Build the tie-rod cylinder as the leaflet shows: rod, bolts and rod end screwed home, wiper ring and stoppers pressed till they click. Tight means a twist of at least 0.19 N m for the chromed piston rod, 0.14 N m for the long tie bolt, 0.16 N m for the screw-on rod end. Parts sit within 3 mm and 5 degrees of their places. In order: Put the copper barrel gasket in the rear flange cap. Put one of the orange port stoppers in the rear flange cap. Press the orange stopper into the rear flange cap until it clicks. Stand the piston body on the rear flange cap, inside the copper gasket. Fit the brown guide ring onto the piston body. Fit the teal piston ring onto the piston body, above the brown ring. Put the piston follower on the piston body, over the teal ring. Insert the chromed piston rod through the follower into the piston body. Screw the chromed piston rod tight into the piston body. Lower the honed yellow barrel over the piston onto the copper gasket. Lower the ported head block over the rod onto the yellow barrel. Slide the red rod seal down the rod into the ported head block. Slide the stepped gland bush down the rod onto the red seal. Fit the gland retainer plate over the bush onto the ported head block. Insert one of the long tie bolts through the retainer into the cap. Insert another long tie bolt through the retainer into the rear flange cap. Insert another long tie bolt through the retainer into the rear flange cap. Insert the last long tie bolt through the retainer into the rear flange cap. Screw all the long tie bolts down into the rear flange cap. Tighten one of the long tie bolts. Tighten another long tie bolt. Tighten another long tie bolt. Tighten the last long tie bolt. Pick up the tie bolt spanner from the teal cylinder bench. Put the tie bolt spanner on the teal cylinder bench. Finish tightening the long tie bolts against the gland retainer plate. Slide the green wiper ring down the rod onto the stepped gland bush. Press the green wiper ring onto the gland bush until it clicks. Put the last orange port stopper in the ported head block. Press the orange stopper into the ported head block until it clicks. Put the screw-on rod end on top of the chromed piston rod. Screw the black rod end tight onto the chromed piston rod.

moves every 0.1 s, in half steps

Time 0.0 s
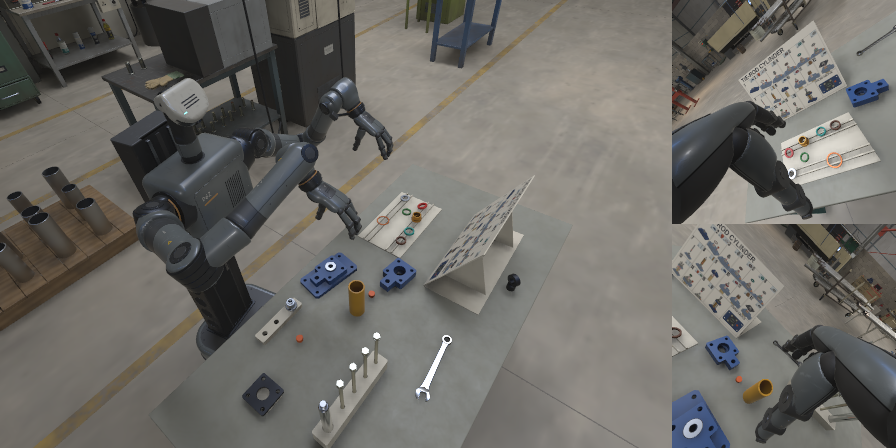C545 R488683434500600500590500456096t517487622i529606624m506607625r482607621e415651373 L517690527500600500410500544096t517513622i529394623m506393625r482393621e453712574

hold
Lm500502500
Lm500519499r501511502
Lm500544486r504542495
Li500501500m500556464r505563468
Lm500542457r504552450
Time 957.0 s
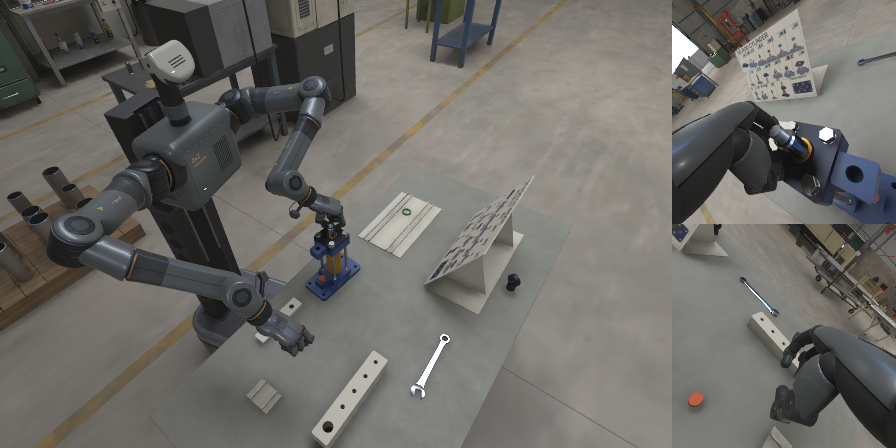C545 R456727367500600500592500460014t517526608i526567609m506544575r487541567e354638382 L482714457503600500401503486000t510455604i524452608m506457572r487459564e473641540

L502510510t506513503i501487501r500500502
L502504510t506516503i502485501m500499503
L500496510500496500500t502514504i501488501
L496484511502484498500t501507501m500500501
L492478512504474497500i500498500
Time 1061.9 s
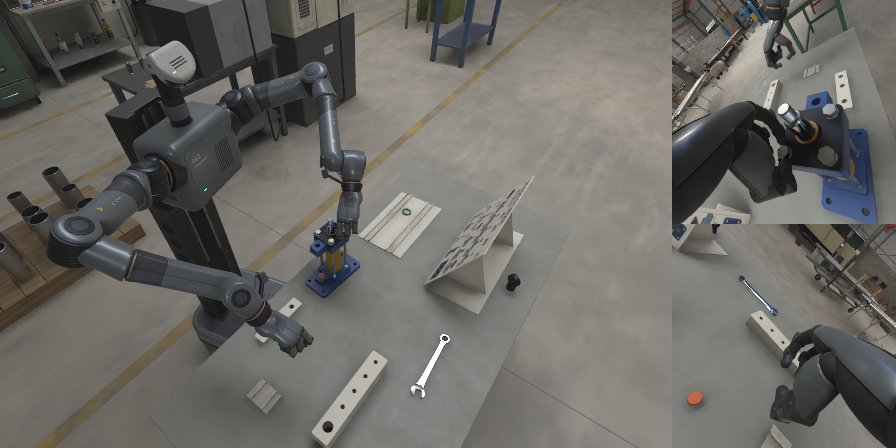C545 R456727366500600500591500460014t517526608i526567609m506544575r487541567e353638382 L492716454499600497513503599010t517472607i526435609m506456575r487460567e473637559

hold
L502502502498500500500
L502504502i500505500
L502506502
L502510502t500498500i499505500
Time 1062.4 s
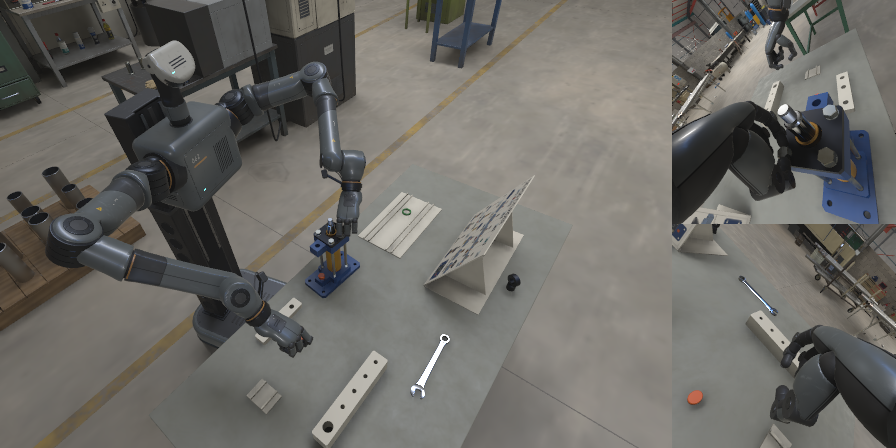C545 R455727366500600500591500460014t517526608i526567609m506544575r487541567e353638382 L492716454499600495513505599004t517469608i525440609m506456575r487460567e473638560

Lt501496500i500501500
Lt501500499i500501499
Lt501496498i499506497m500500499r500500499
Lt501492497i499510496m500500497r500500497
Lt502489496i499512495
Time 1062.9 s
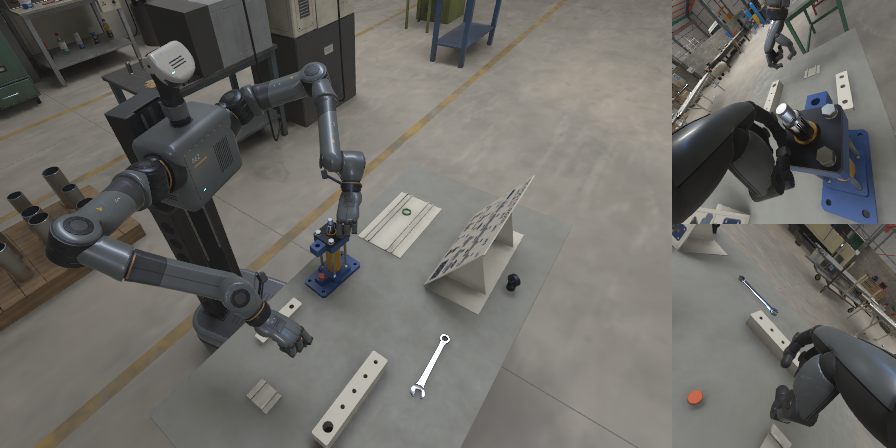C545 R455727366500600500591500460014t517526608i526567609m506544575r487541567e353638382 L491716454499600496512504599001t517467606i525442608m506456573r487460565e473638559

Lt502491497m500500497r500500497
Lm500500497r500500497
Lm500500497r500500497
R502498502 Lt502493498m500500497r500500497
Lm500500497r500500497
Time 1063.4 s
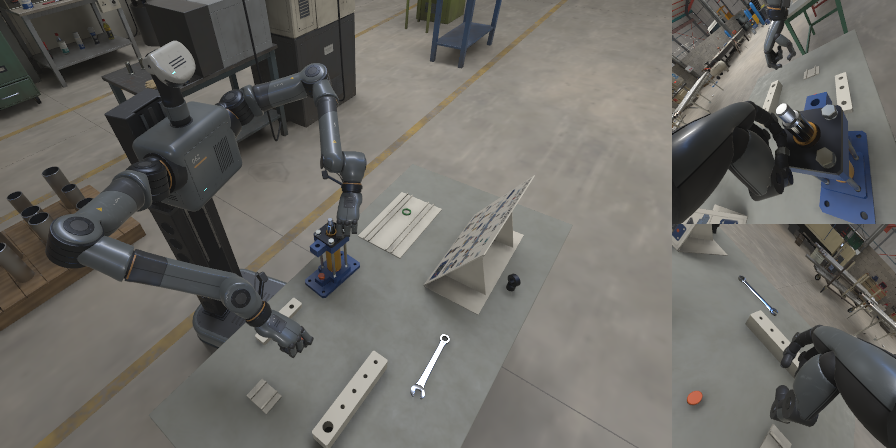C545 R456727366500600500591500460014t517526608i526567609m506544575r487541567e353638382 L491717454497600496513505599000t517464605i525444606m506456569r487460560e473638559

Lm500500497
Lm500500497r500499498
Lt501501502i500500501m500500507r500500507
L507502503499502496500t501497500i500504499m500500506r500500505
L507502503499504496500t502493498i500507497m500500502r500499502
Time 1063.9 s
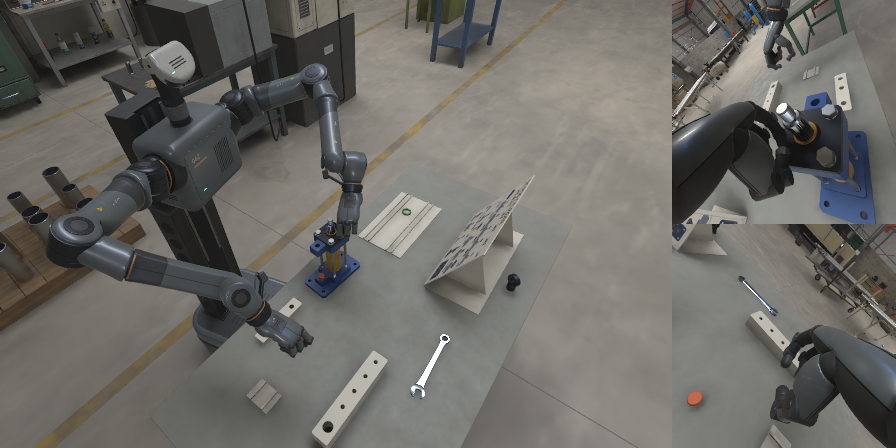C545 R456727366500600500591500460014t517526608i526567609m506544575r487541567e353638382 L491717454496600496513505599000t517464605i525443607m506456572r487460564e473639559

Lt501492498i499509497m500500497r500500497
L505502503499502496500r500500497
L504502501499504496500m500500497r500500497
R500500500 Lm500500497r500499497
Lm500500497
